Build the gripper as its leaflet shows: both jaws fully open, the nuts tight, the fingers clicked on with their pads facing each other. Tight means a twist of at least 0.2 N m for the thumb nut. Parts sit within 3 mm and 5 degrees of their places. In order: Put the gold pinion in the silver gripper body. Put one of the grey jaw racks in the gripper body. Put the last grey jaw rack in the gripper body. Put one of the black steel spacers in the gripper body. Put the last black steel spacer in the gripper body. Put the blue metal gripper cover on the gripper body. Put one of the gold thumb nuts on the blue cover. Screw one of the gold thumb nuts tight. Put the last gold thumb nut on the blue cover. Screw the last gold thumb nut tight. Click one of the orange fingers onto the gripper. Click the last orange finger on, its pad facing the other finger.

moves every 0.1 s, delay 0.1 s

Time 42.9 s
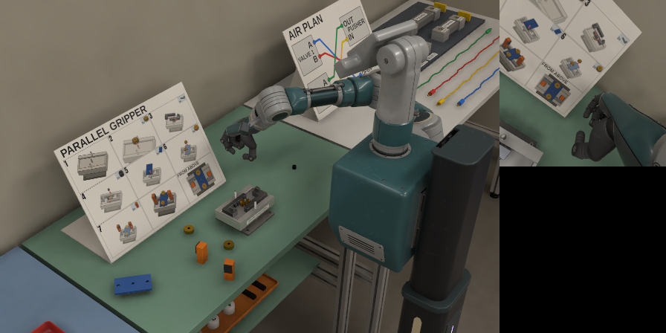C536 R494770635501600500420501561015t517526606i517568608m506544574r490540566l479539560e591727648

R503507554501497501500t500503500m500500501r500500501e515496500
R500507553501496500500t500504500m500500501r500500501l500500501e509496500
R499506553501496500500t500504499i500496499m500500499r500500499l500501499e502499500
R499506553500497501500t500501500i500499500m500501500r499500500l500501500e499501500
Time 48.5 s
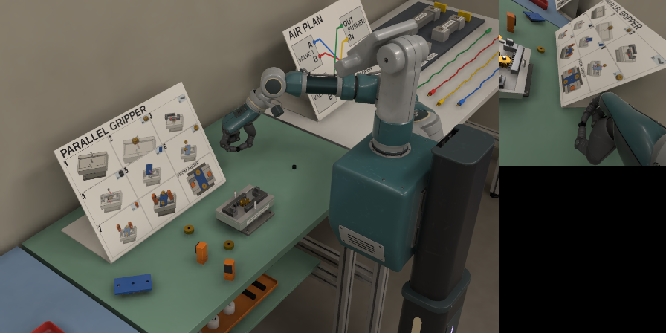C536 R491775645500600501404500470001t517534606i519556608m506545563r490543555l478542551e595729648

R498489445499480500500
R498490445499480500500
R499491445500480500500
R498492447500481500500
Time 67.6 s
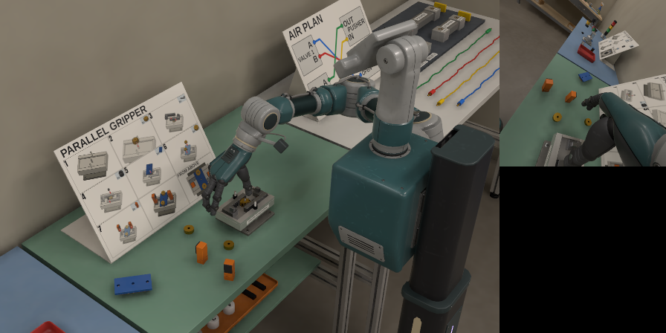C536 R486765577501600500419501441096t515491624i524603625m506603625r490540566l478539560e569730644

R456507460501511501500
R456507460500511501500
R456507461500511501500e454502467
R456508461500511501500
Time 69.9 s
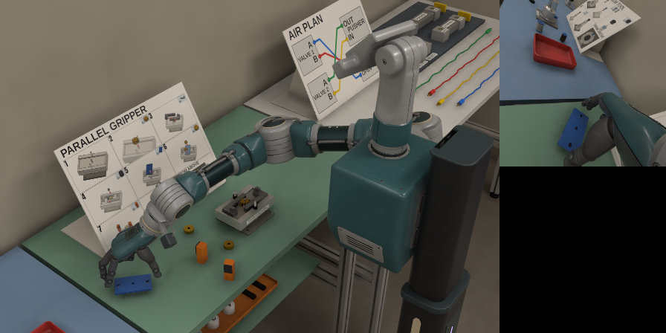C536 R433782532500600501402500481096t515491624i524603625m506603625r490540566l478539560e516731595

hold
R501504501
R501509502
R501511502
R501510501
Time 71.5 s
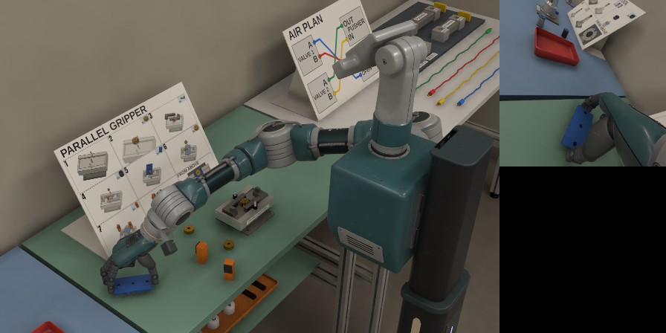C536 R433787533500600501402500481083t515499625i524597626m506597625r490540566l478539560e517734595

Rt500504500i499500500m500499500
Rt501511501i500497501m500495500r500500498l500500498
Rt501518501i500493501m500492500r500500497l501500497
Rt501518501i500491501m500491500r500500497
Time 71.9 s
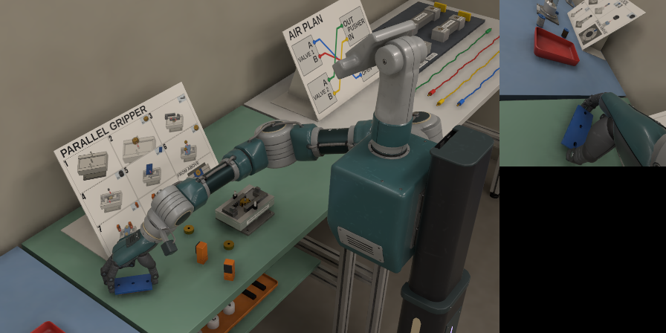C536 R433787533500600501402500481081t515500624i524596625m506596625r490540566l478539559e517734595

Rt500518500i499491501m500490500r500500497l501501497
Ri499491501r500500497
R501498500r500500497l500500498
R501493500r500500497l500500498
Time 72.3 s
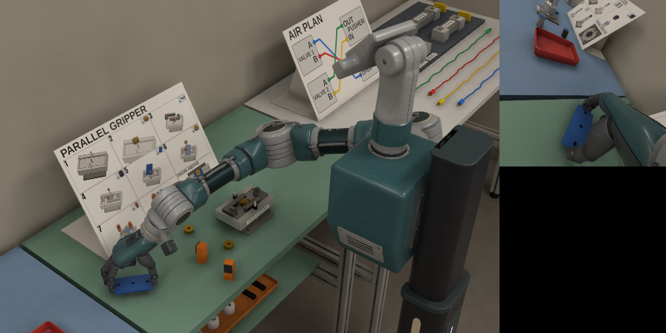C536 R433787533500600501402500481079t515501625i524595626m506595625r490540561l479540555e517734595

R502487501500501500500
R509481508500504500500r500501497l500501498
R518477517500507500500
R528480527500510500500e513490532
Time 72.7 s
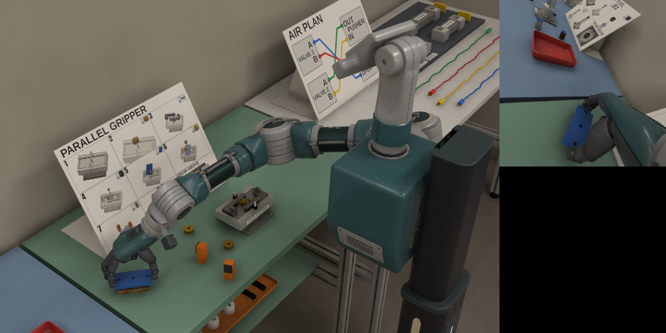C536 R435782534500600501401500484079t515501625i524595626m506595625r490540558l479540553e517732597

R535487534500513500500r499501499l500501499
R538491537500514499500
R538492537500514499500
R537492536500515499500r500502499e524498531
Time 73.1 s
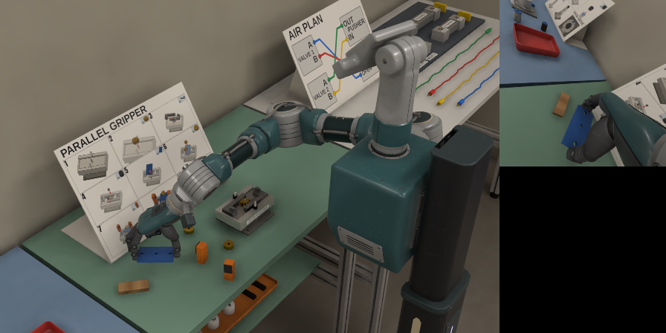C536 R448776548500600500400500501079t515501625i524595626m506595625r490542557l478542551e525730612

R537491536500515499500e525495530
R537491536501514499500e527495529
R538491536501514499500e529496528
R537492536500515499500e530497526
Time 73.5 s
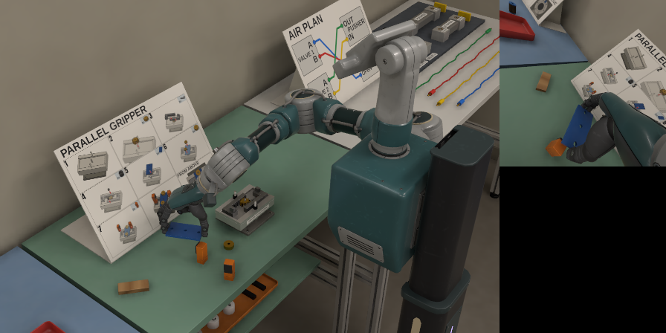C536 R464772563499600500403499523079t515501625i524595626m506595625r490543556l478542551e536729626

R537492536500515499500
R537491536500514499500
R537491536500514499500
R537492536501515498500e536495520
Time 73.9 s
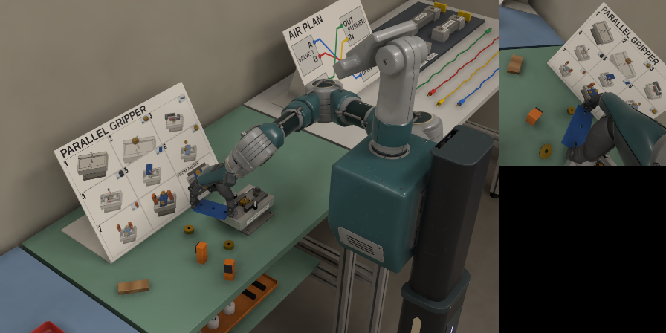C536 R480768579499600500410499543079t515501625i524595626m506595625r490543556l478542551e550728636

R536494534501514498500e536492518
R529502528500511499500
R521512520500508499500
R510516510500505499500
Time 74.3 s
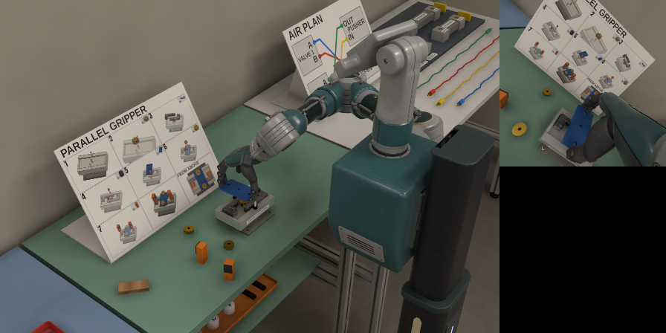C536 R495766594500600500420500560079t515501625i524595626m506595625r490543556l478542551e565726644

R503514502
R500508499
R500502498501500500500
hold
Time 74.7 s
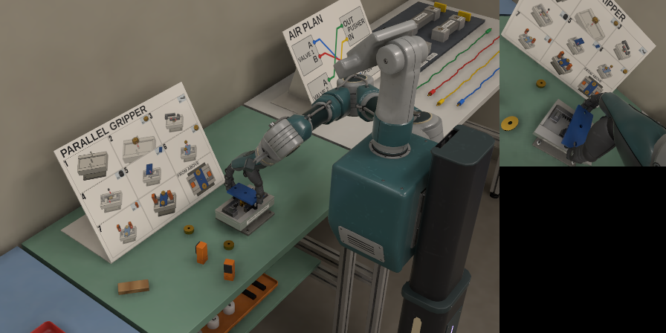C536 R497772596501600500423501563079t515501625i524595626m506595625r490543556l478542551e569729644

hold
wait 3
R499499498
hold
hold
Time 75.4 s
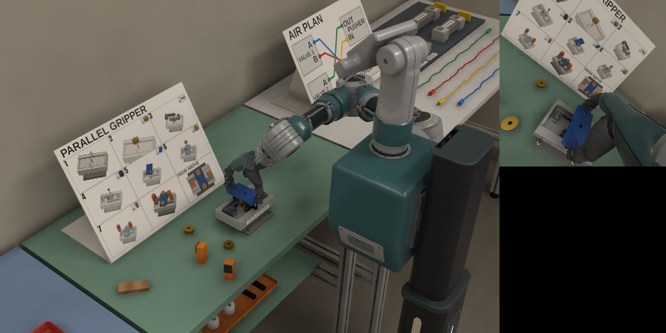C536 R497772596501600500423500563079t515501625i524595626m506595625r490543556l478542551e569729644

hold
R500500499
hold
R500501498
R500502498
R500503499
R500503499
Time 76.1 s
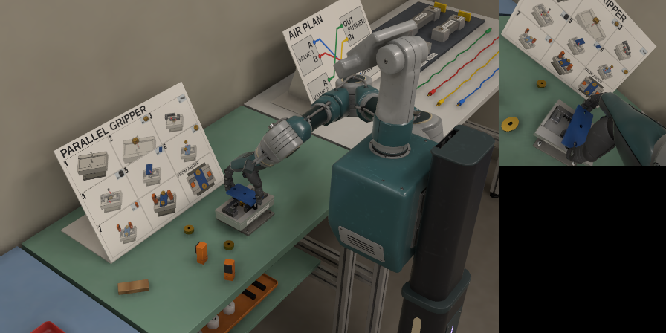C536 R497772596501600500423500563079t515501625i524595626m506595625r490543556l478542551e568730644

R500503499
R500504499
hold
hold
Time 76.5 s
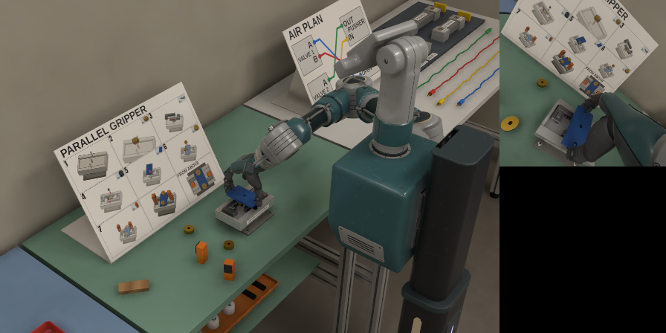C536 R497774596501600500423500563079t515501625i524595626m506595625r490543556l478542551e569730644

hold
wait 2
R500502499
R500504499
R501505499
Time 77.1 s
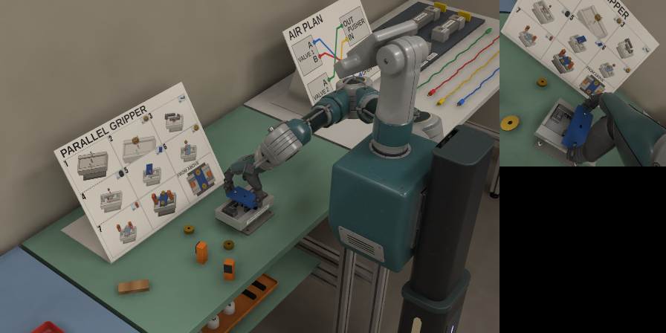C536 R497775596501600500423500563079t515501625i524595626m506595625r490543556l478542551e569731644

R501504498
R500503498
hold
hold
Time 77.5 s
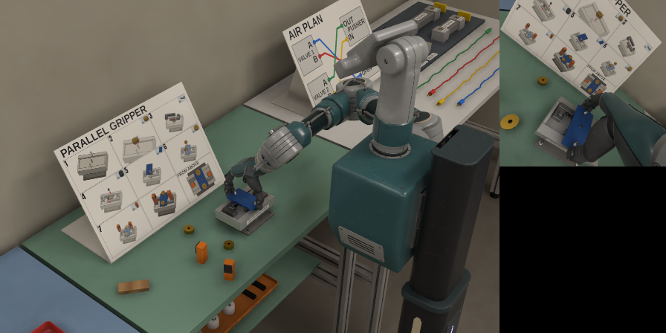C536 R497776596501600500423500563079t515501625i523595626m506595625r490543556l478542551e569732644

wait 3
Rt500509501i500496501m500495500
Rt500499500i500499500m500499500
Ri500501500m500501500
Rt500499500i500502500m500502500
Rt500499500i500503500m500503500
Rt500498500i500503500m500503500
Rt500493500i500504500m500505500r500498503l500499501
Rr500499503l501497503
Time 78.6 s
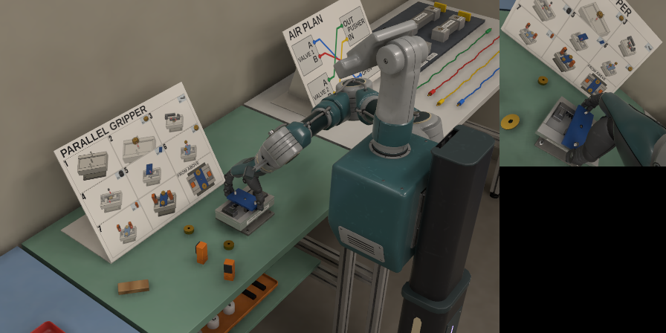C536 R497776596501600500423500563088t515497624i524600626m506599625r490543556l478542551e569732644

Rr500498506l501498505
Rr500500504l500499503
R500497499r500500502l500500502
R500494499r500500502l500500502
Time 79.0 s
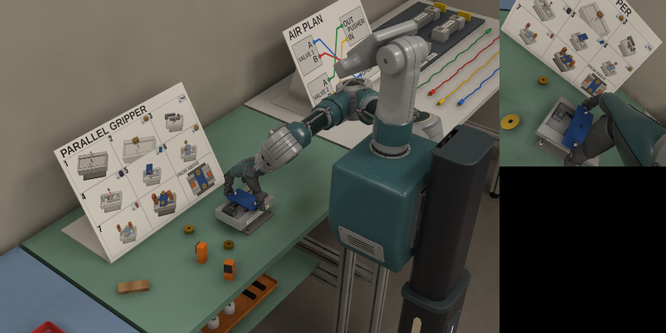C536 R497776596501600500423500563096t515491624i524602626m506602625r490541562l478539556e569732644

R500490499
R500485499r500500502l501500502
R501484498r500500502
R501487498l500500502e499490502
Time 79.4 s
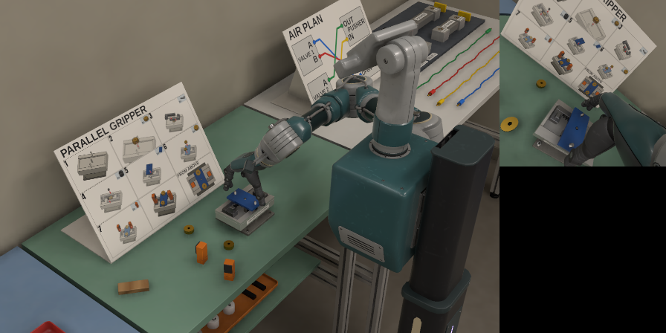C536 R497771596501600500423500563096t515491624i524602626m506602625r490541564l479539558e569730644

R500492498r500499501l500500501
Rr500499501
hold
hold
R500494499t500506500i500497500m500495500
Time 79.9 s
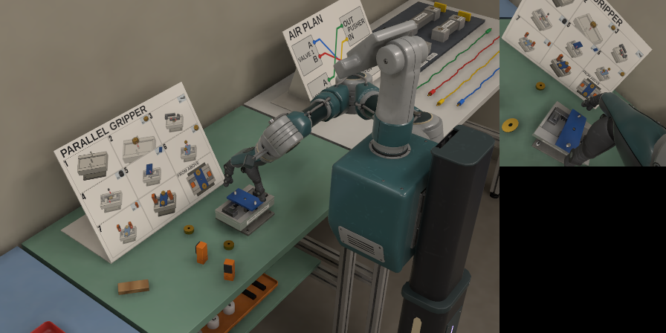C536 R497769596501600500423500563096t515491624i524602626m506602625r490540566l479539559e568727644

R498487498500497500500t500512500i500491500m500489500
R493485496500485500500t500512500i500490499m500488500
R487489493500473500500t500511500i500491499m500488500
R482497492500463500500t500512500i500490500m500488500
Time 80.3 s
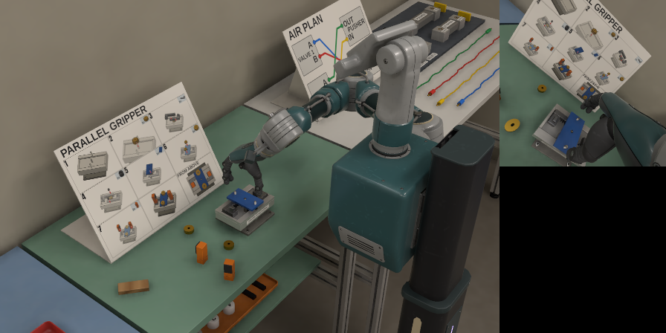C536 R496765596501600500417501556075t515502624i524592626m506592625r490540566l479539559e569725645

R479503490500457501500t500513500i500487500m500488500e515497504
R478507490500455501500t500511500i500488500m500488500e510498503
R478508490500455501500t500508500i500490500m500495500e502499501
R478508490499455501500t500502500i500495500m500496500
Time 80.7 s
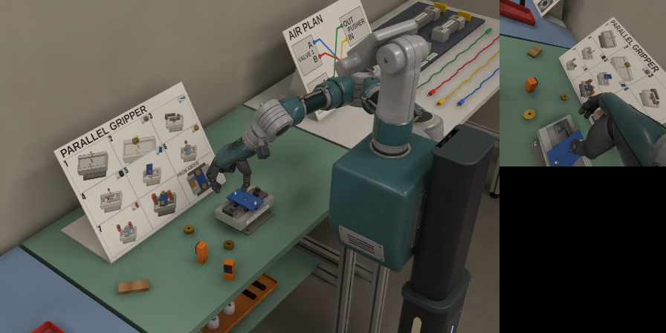C536 R487765592501600501400501499045t515517624i524578625m506577625r490540566l479539559e573723646

R478507490499456501500t500498500i501500500m500499500
R478508489500456501500t500503499i500498499m500496499
R477508489500455501500t500501500i500499500m500499500
R477508489499454501500t500504500i499498500m500498500
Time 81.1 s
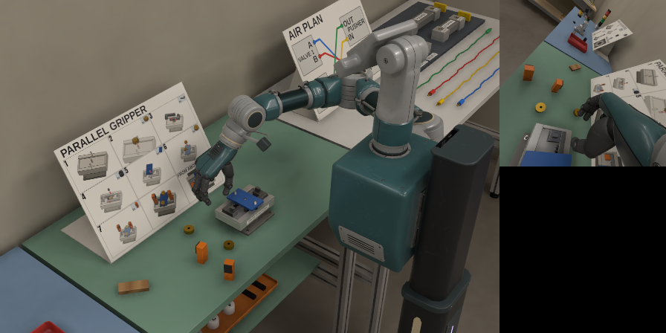C536 R478769588501600501421502438039t515519624i524573625m506573625r490540566l479539559e566724644

R478508489499454501500t501509499i499495500m500496499r500500498l500501498
R478509489500455501500t500501500i500500501m500501500r500500501l501500500
R479509489501456501500t500497500i501502500r500500501l500500501
R483516490501462501500
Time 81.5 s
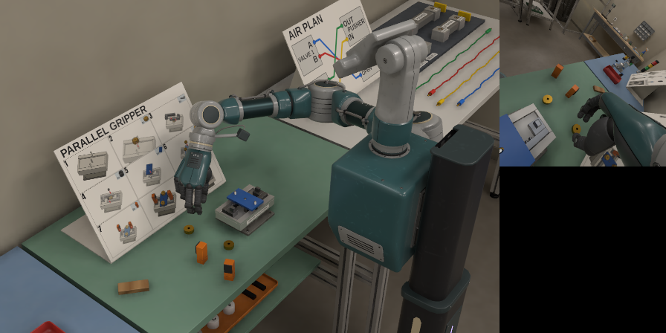C536 R468773584500600500477500403029t516526624i523570625m506570625r490540565l479539558e547729634

R487523493501471500500e466504467
R493524497501484500500e480504479
R497517499e493504491
R501510499
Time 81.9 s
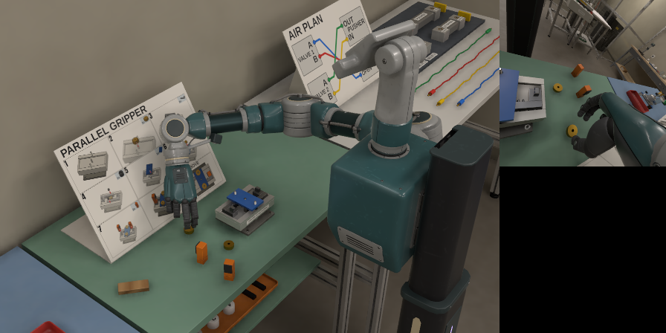C536 R462781582500600500520500402037t515521624i524572625m506573625r490540566l478539560e532731621

R501503499
hold
hold
hold
R500504499500499500500
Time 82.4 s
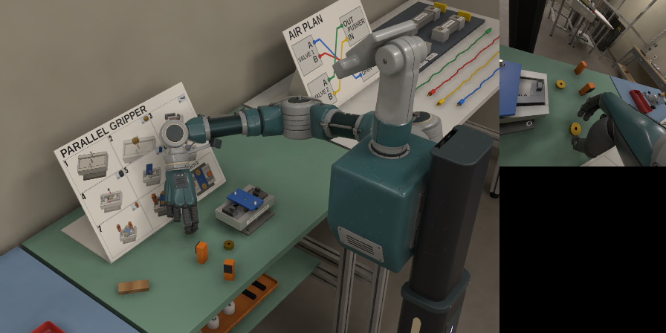C536 R462783582499600500521500402037t515521624i524572625m506573625r490540566l478539560e532732620

R500509499
R500512499
R500510500
R500506499
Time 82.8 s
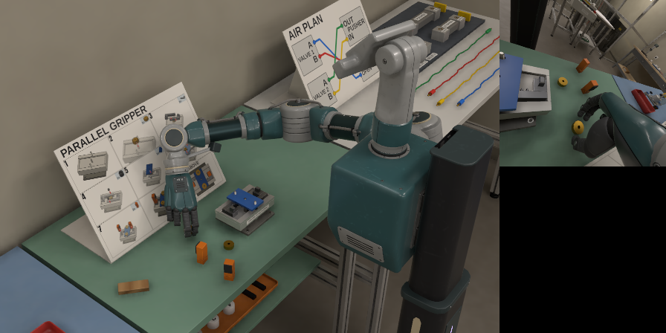C536 R462787582500600500522500402037t515521624i524572625m506573625r490540566l478539560e532733619

hold
hold
R501500499
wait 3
Rt500505500i500496500m500495500
hold
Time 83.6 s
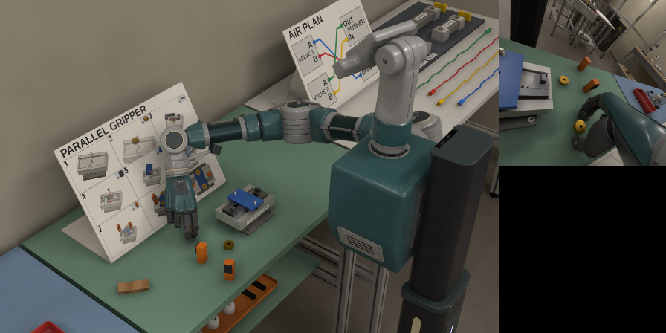C536 R462788582499600500521500402037t515521624i524572625m506573625r490540566l478539560e532734619

Ri500496500m500495500
Rt500503500i500496500m500495500
Rt500503500i500496500m500495500
Rt500503500i500496500m500495500
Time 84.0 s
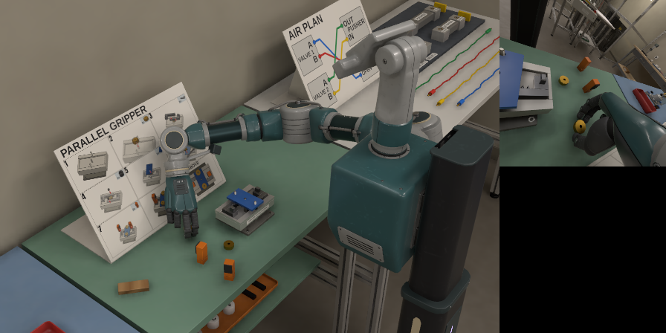C536 R462788582499600500521500402026t515526624i524567625m506566625r490540566l478539560e532734619

Rt500504500i500496500m500499500
Rt500499500i500496500
Ri500495500
Rt500506498i499498499m500496498r500500499l501500499
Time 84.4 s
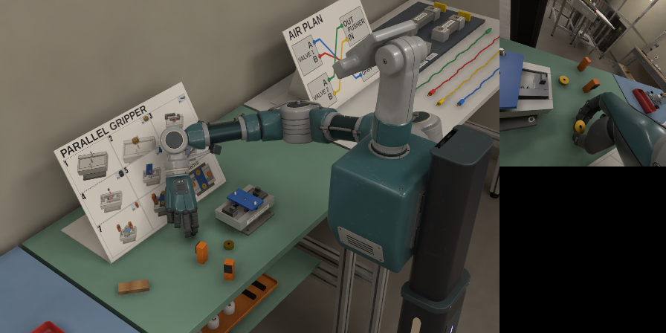C536 R462788582499600500521500402021t515527625i524563625m506564626r490540566l478539560e532734619

Rt501514497i499497499m500494498r500500497l501500497
Rt501510498i499499499m500496499
Rt501510498i499497499m500495499r500500497l501500497
Rt501510498i499495499m499494498r500500497
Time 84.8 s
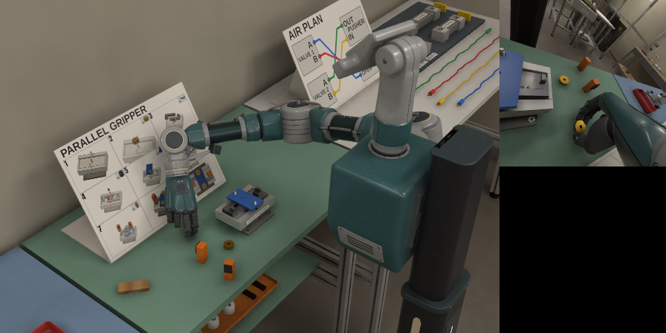C536 R462788582499600500521500402019t515529624i524563625m507563625r490540564l479539557e532734619

Rt501511497i499495498m499493497r500500497l500500498
Rt501512497r500500497l500500498
Rr500500497l500500498
Ri499495499l500501498
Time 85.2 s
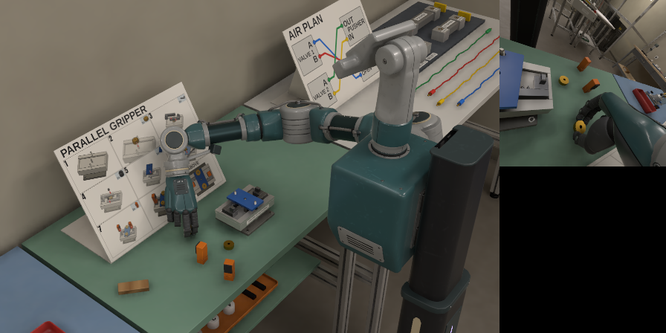C536 R462788582499600500521500402019t515529624i524562625m506563625r490540560l479539555e532734619

Rt501513497r500501498l500501498
hold
Rt501513496i499494498r499501499l500501499
Rt501514496m500493497r499501499l500501499
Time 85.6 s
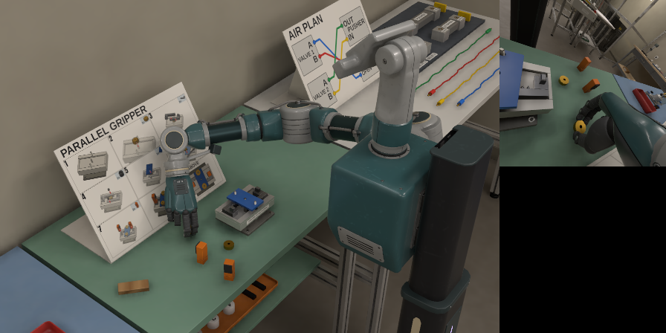C536 R462788582499600500521500402018t515529624i523562625m506563625r490541557l478541552e532734619

hold
R500497498m500492497r500501499l500501499
R500492498t500515496i499493498r500501499
R504484501r500502499
R510476505t501515495
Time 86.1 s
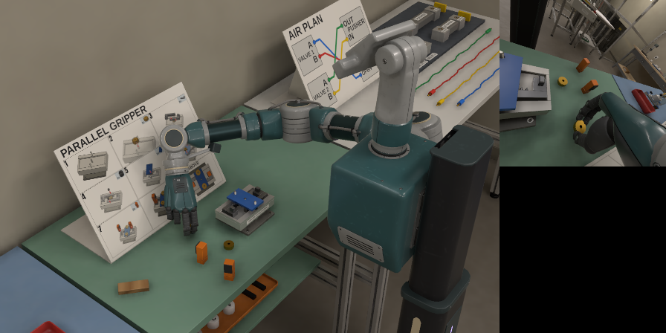C536 R462786582499600500522500402018t515530624i524562625m506563625r490542556l478542551e532734619

R518472511e515488519
R527473518t502516495e525488526
R534476522e530491528
R536477523e531492526
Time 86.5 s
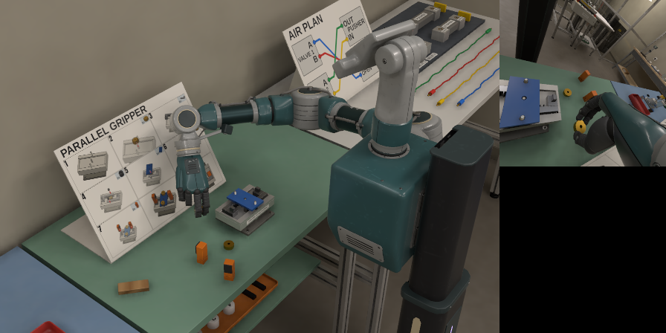C536 R471775588499600500521501402018t515530624i524562625m506563625r490543556l478542551e539729628

R536478523e533492524
R535478523e532492521
R531486520e530494517
R523500514e523500511
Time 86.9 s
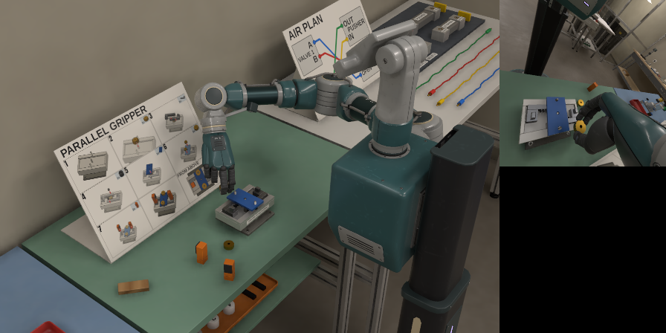C536 R486766599499600500521501402018t515530624i524562625m506563625r490543556l478542551e553726639

R514510508
R505512503
R501509500
hold
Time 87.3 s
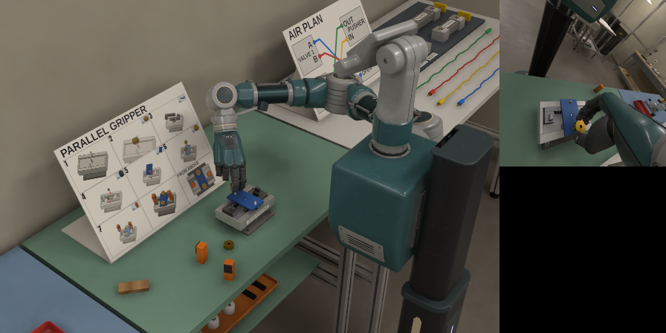C536 R491770602499600500521500402018t515530624i524562625m506563625r490543556l478542551e560727642

R500501498
hold
hold
R500499499
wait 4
R500500498
R500501498
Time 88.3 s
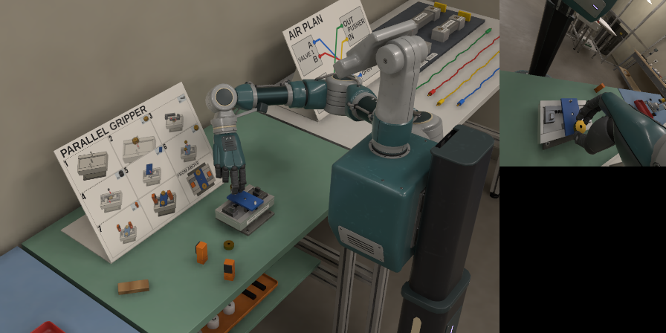C536 R491770602499600500521500402018t515530624i524562625m506563625r490543556l478542551e560727642

R500502498
R500502499
R500503499
R500503499
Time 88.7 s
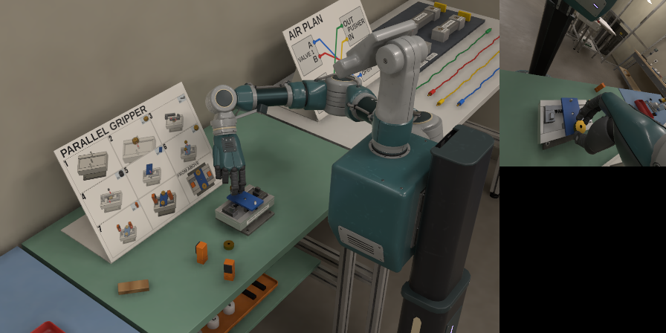C536 R491771602499600500521500402018t515530624i524562625m506563625r490543556l478542551e560728641

R500503499
R500502498
hold
hold
